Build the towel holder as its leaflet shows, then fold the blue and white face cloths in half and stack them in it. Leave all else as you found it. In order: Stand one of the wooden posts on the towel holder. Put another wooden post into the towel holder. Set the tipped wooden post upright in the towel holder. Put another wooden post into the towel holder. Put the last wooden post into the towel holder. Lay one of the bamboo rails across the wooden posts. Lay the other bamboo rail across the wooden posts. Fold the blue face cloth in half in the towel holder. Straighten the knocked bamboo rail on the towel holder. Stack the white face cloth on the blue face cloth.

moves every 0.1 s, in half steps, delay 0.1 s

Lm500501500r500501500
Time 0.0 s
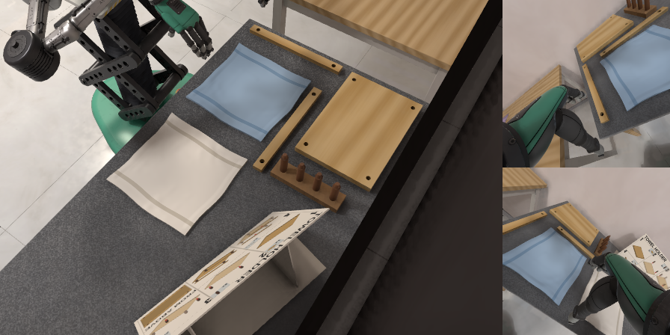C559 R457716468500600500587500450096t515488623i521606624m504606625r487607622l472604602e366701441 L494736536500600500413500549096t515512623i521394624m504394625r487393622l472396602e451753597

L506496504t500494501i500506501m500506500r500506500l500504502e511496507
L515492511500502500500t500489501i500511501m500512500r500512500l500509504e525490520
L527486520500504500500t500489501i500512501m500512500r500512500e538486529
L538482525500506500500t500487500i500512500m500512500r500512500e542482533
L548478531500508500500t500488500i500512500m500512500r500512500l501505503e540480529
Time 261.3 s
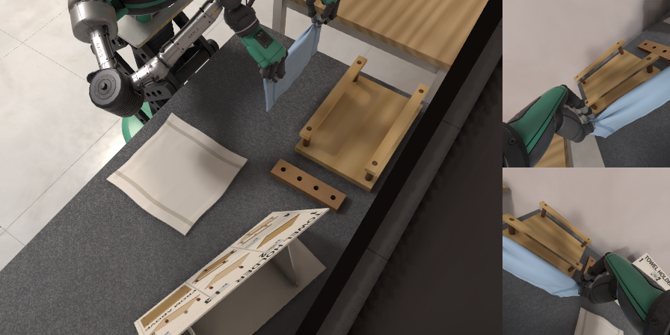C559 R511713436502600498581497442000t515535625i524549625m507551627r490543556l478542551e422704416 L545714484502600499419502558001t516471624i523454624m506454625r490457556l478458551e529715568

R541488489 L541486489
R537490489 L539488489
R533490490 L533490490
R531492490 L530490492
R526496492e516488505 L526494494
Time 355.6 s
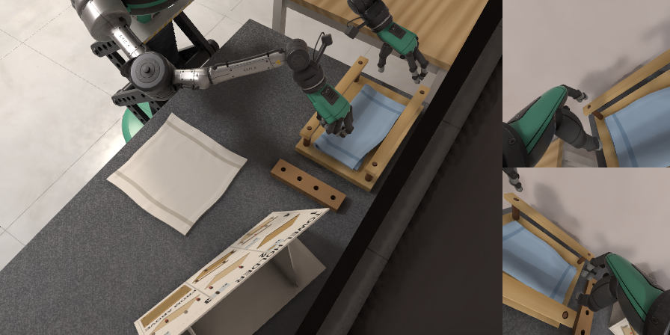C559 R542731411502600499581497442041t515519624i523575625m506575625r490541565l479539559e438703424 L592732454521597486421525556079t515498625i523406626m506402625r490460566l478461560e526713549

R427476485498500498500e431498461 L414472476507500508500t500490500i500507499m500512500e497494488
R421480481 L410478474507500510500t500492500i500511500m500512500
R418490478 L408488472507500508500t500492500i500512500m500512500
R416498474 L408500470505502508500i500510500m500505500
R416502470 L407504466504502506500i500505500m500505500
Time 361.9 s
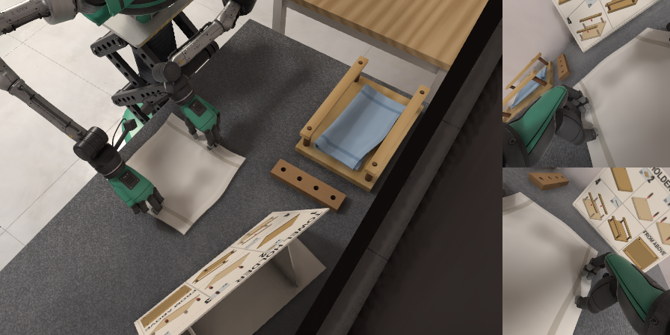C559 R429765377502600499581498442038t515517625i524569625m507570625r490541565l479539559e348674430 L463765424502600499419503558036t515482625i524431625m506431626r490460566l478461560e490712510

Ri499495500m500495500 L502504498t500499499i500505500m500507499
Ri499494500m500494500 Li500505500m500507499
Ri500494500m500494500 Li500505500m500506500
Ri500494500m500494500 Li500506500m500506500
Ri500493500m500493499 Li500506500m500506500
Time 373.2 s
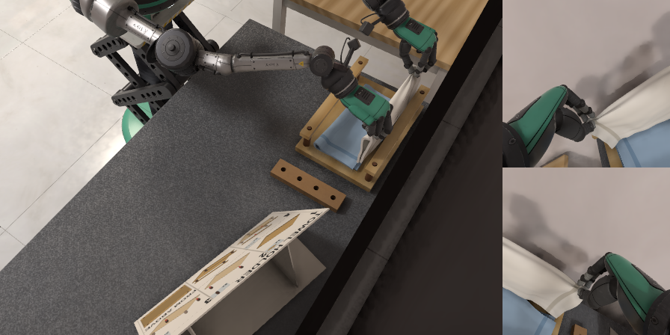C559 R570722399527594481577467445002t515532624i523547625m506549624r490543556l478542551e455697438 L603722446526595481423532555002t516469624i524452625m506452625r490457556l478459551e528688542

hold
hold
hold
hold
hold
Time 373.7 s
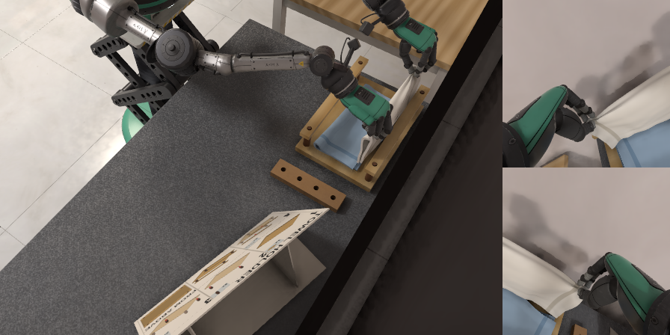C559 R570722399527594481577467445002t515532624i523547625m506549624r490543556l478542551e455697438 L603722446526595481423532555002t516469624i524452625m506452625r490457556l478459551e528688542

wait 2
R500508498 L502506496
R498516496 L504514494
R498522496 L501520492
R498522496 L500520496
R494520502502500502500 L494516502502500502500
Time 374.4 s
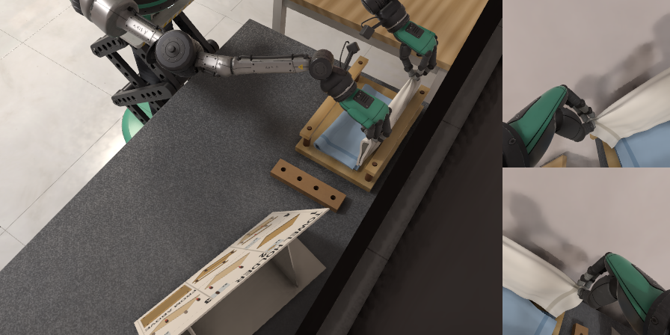C559 R569725398527594481577467445002t515532624i523547625m506549624r490543556l478542551e455698438 L603725445526595481423532555002t516469624i524452625m506452625r490457556l478459551e527689540

R489516509502500504500 L491514509502500504500
R485512511504498506500 L487512511504500506500
R483512511505498508500e489502489 L483512511506500506500
R481512511507500510500 L483512511507500508500
R481512513507500510500 L483512513507500510500
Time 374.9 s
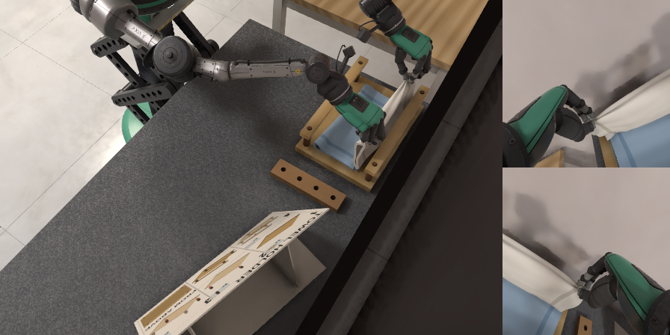C559 R566729400523596484578472444002t515532624i523547625m506549624r490543556l478542551e452700436 L600729447522596485422527556002t516469624i524452625m506452625r490457556l478459551e528690543

R483512513507500508500 L485512515505500510500
R483512513505500508500 L485512515505500508500
R483512513505500508500 L485514513504500506500e507496514
R485512513504500506500 L485514513506500506500
R485514511506500506500 L485512513504500506500
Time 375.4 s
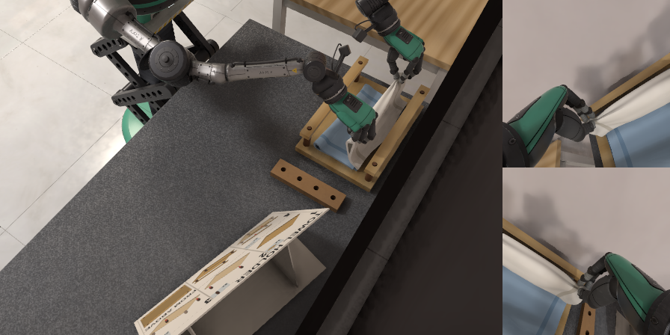C559 R561733404516598489580480443002t515532624i523547625m506549624r490543556l478542551e450703434 L596733450516598489420519557002t516469624i524453625m506452624r490457556l478459551e530690546

R485514511507500508500 L485512511505500508500
R485514511505500508500 L487514511505500508500
R483514509504500506500 L487516509505500508500
R483516509504500506500 L485518511504500506500
R485516509504500506500 L487516511504500506500
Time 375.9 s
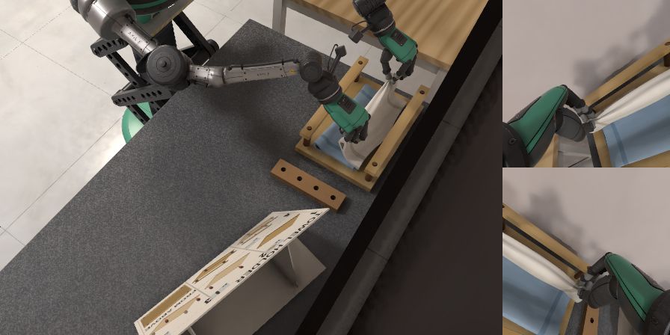C559 R557737407511599493581487442001t515532624i523547624m506549624r490543556l478542551e448705433 L592737453509599493419512558002t516469624i524453625m506452624r490457556l478459551e531691548

R487518511504500506500 L487518509504500506500
R489518511504500506500 L487520509504500506500
R489520509504500506500 L489520509504500506500
R489520509502500506500 L489518509504500506500
R489520509502500506500 L488518507504500504500
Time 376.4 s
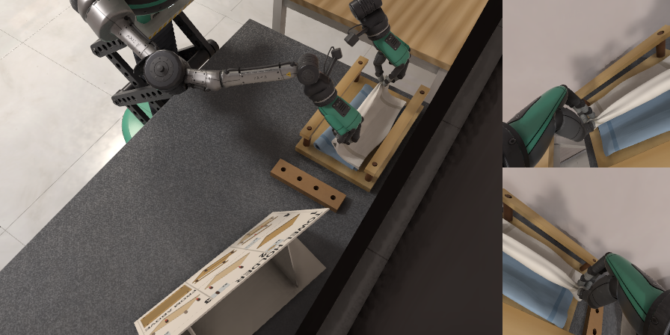C559 R554742409506600497581494442001t515532624i523547624m506549624r490543556l478542551e447707432 L588742456505600497419506558002t516469624i524453625m506452624r490457556l478459551e531693549

R489520509502500504500 L489520509502500504500
R487518509502500504500 L489520511502500504500t500491498
R487518509502500504500 L489520511
R489516509 L487520509502500502500
R489516509 L489518509
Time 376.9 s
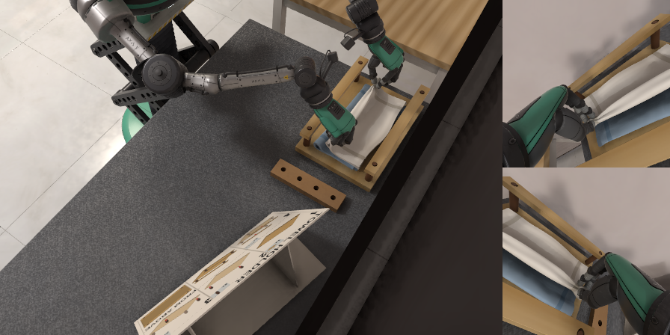C559 R551747411502600498581498442001t515532624i523547624m506549624r490543556l478542551e445710432 L585747458502600499418502558001t516469624i524453625m506452624r490457556l478459551e531695552

R488510507 L490512507
R490510505 L492508507
L494504502
hold
R498498500
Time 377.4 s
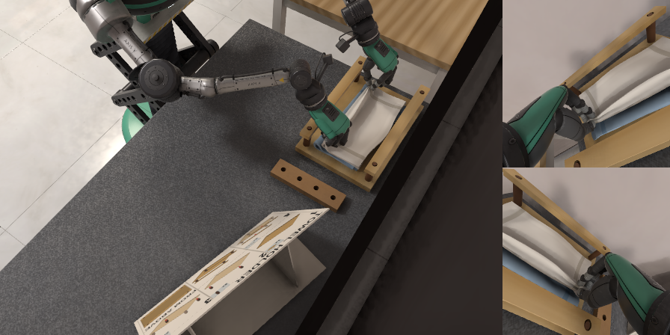C559 R549750413502600499581498442001t515532624i523547624m506549624r490543556l478542551e443712431 L583750459501600499418501558001t516469624i524453625m506452624r490457556l478459551e532696553

hold
hold
R500500500502500502500 L500500502502500502500
Rt500505498i500501500m500503500r500499502l500499501 Lt500494499i499500500m501498500r500501502l500501501
R500500500502500502500t500499500i501514502m501511501r500499503l501498505 L500500500t499500500i501489502m501488501r500501504l501501503
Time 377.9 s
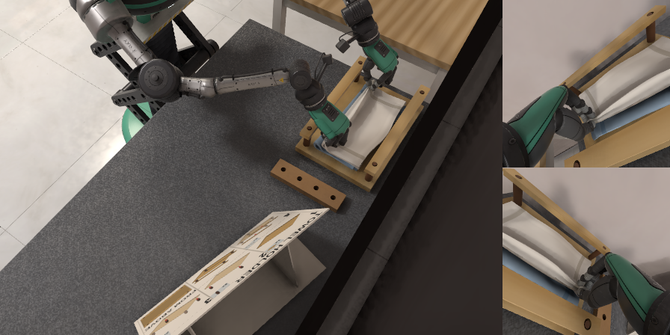C559 R549750413501600499581499442001t515532624i523546624m506549624r490543556l478542551e443712431 L583750459500600500418500558002t516469624i524453625m506452624r490457556l478459551e532696553

Rt500496501i501517502m501517502r500498508 L498500500500502502500t499504500i501483501m501482501r500503507l501502507
R500498500t500494501i500515500m501515501r500499505l500499504 L498498500t499506500i501482500m500483500r500502508l500501505
R500496502i499511500 L498496500500500500500i499488499m500490500
R500492502i500505499m500503500r500500502l500500502 L500492500t500502500m500497500l500500502
R498488500i500503500 L500488500i499499500
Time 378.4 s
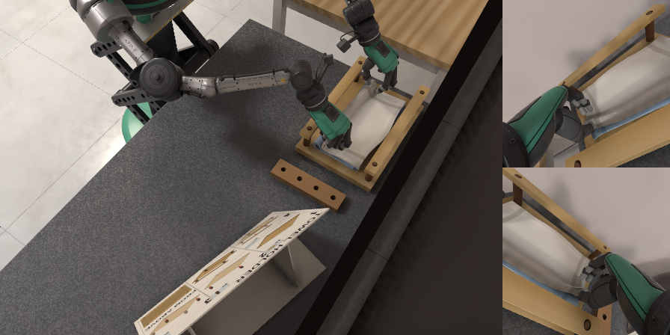C559 R549750413500600500581500442023t515527624i524564625m507566625r490541563l478540556e443712431 L583750459500600500419499558024t515473624i524434626m506433625r490460565l478461557e532696553

R498482500r500500502e500486494 L500482500r500500501
R500480500r500500502l500500501 L498478500l501500501
R500476500 L500476500
R498476502 L500478500
R498482502l501499501 L500484500
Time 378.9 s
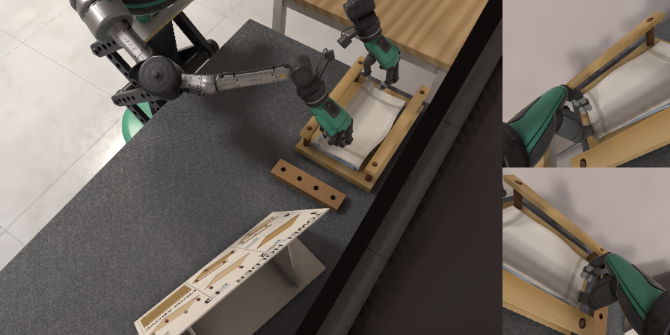C559 R548746413501600500581500442026t515526624i524567625m507567625r490540565l478540558e443709430 L583746459500600500419500558025t515474624i523433626m507433625r490460566l479461559e532694553

hold
hold
hold
R500490500 L500490502
R500482498 L498480502e502484502
R500472498 L498472502
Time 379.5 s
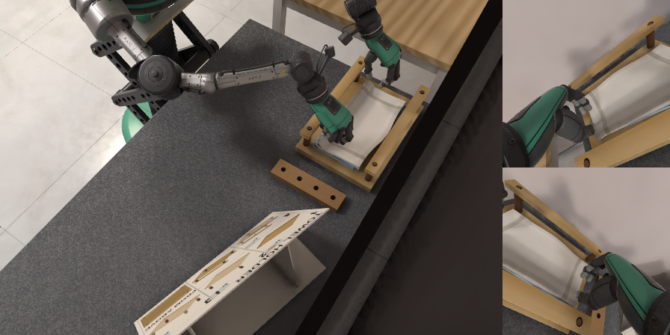C559 R548743413501600500581500442026t515526624i524567625m507567625r490540566l479539559e444708430 L583743459500600501419500558025t515474624i523433626m507433625r490460566l479461559e532692553

R498468498 L498468504
R498466498 L498466504
R498468498 L498466502
R500480500 L498480502
R500492500
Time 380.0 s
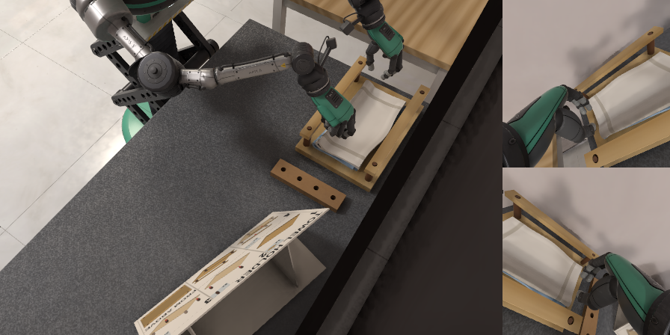C559 R548735412501600500581500442026t515526624i524567625m507567625r490540566l479539559e444705429 L583735460500600500419500558025t515474624i523433626m507433625r490460566l479461559e532689554

L500498500
hold
R496496500t500497500i500503500m500503500 L498496502t500503500i500497500m500496500
R482482503498500498500t500492500i500508500m500508500 L493484519498500498500t500508500i500491500m500491500
R466466506496500496500t500487500i500514500m500514500 L491466539496500496500t500514500i500486500m500486500
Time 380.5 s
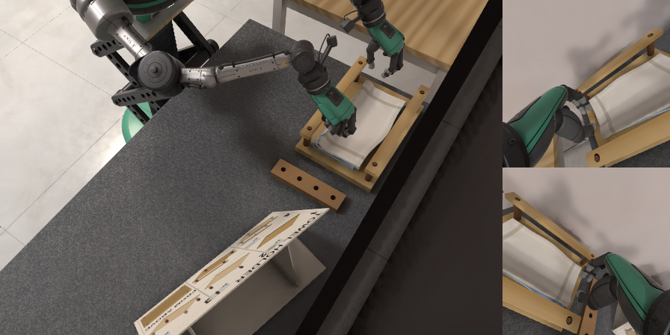C559 R548734412501600500581500442028t515525624i524568625m507568625r490540566l479539559e443705428 L583734460500600500419500558028t515475624i523432626m507431625r490460566l479461559e533688556

R451454509496500494500t500483500i500517500m500517500 L486454557496500494500t500517500i500483500m500483500
R441452512496498494500t500482500i500518500m500518500 L481452568495500492500t500518500i500482500m500482500
R433462513496500494500t500481500i500518500m500518500 L477462574496500494500t500519500i500482500m500482500
R429476511496500494500t500482499i500516500m500518500 L475476578496500494500t500518500i500484500m500482500e500490590
R425488511498500494500t500485498i500514498m500515499e428508467 L473486580496500494500t500515499m500485500
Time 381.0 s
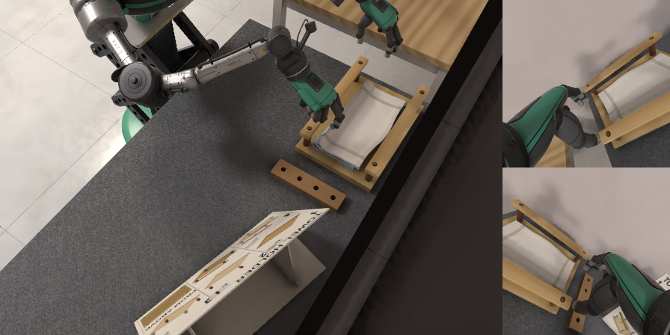C559 R534724415507600495581492442080t515500625i524595626m507594626r490540566l479539559e429707420 L578724476506600496419507558080t515501625i524405626m507405626r490460566l479461559e535686578

R423490511498500494500i500508499m500509500 L472492582498500496500i500492499
R419492512498500496500i500504499 L470492586498500496500
R417492512498500496500t500498500 L472494588498500496500
R417494512498500496500 L472496590498500496500
R418496510498500498500 L474498588498502498500
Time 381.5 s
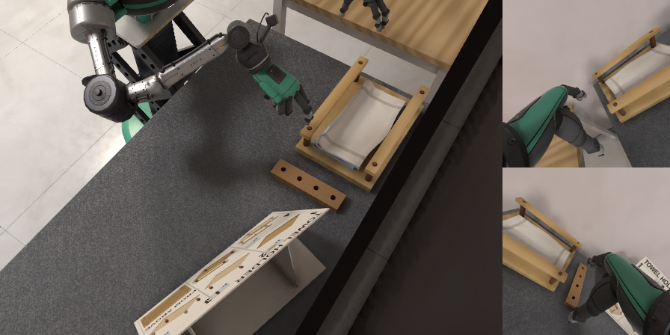C559 R514721417512599492580485442096t515488623i524606624m507606626r490540566l479539559e409709414 L571722498512599492419514557096t515512623i524395624m507393626r490460566l479461559e529686602

R426498509498500498500 L475498580498502498500
R436500508 L477500570498500498500
R450502505500500500500 L482500553
R464500502500500500500 L489500537
R482500499 L495500518
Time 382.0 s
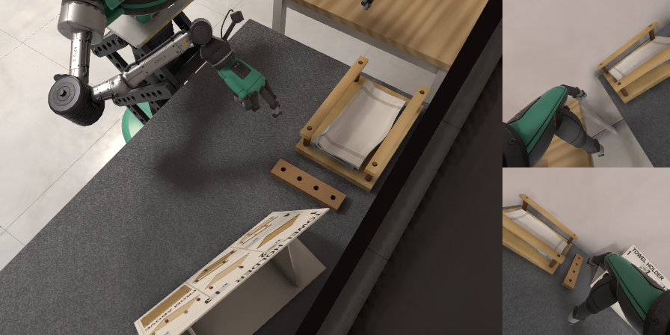C559 R497721419515598490580482442096t515488623i524606624m507606626r490540566l479539559e393707412 L565721515514598490420517557096t515512623i524394624m507393626r490460566l479461559e519687618

R494500498 L500500506
hold
hold
hold
hold
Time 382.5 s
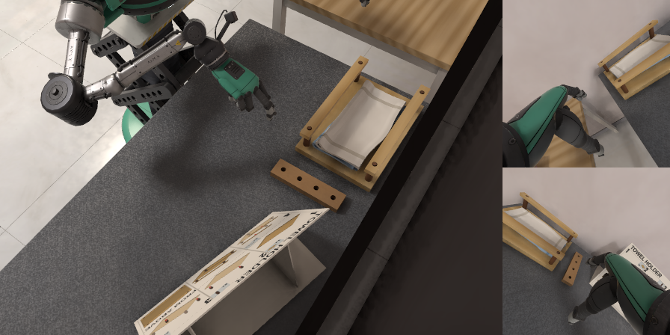C559 R496721419514598490580483442096t515488623i524606624m507606626r490540566l479539559e392707412 L565721517514599490420517557096t515512623i524394624m507393626r490460566l479461559e519687619

hold
hold
hold
hold
hold
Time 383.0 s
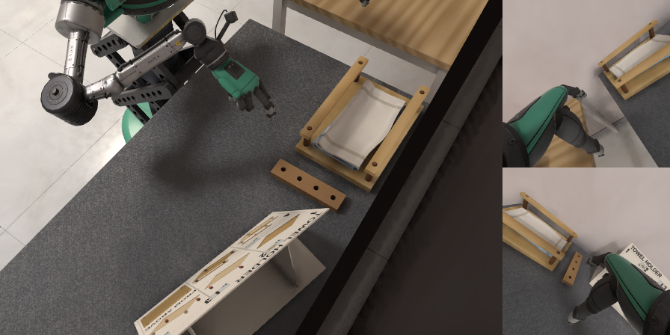C559 R496721419514598490580483442096t515488623i524606624m507606626r490540566l479539559e392707412 L565721517514599491420517557096t515512623i524394624m507393626r490460566l479461559e519687619

hold
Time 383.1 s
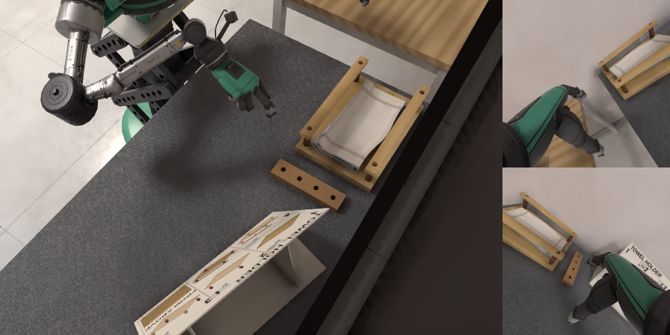C559 R496721419514598490580483442096t515488623i524606624m507606626r490540566l479539559e392707412 L565721517514599491420517557096t515512623i524394624m507393626r490460566l479461559e519687619

hold
hold
hold
hold
hold
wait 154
done
